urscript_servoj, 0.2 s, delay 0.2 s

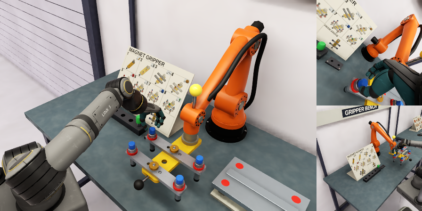R joints -88 -56 -66 122 -77 63 45, 455 -44 205, 1 -5 -100, 100 -3 1, 30, tips 13 18 104, 17 60 105, 4 61 105. Torso joints 556. Base. Camera 105 -602 782, 45 67 -60, 83 -55 1
servoj([-1.5359, -0.9846, -1.1596, 2.1300, -1.3511, 1.0921, 0.7797])
rq_move(160)
set_thumb([0.013, 0.018, 0.104])
set_index([0.017, 0.060, 0.105])
set_middle([0.004, 0.061, 0.105])
set_torso([0.556])
set_base([0.000, 0.000, 0.0000])

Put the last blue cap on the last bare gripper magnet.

servoj([-1.5281, -1.0114, -1.1489, 2.1082, -1.3139, 1.0967, 0.7542])
rq_move(161)
set_thumb([0.014, 0.018, 0.104])
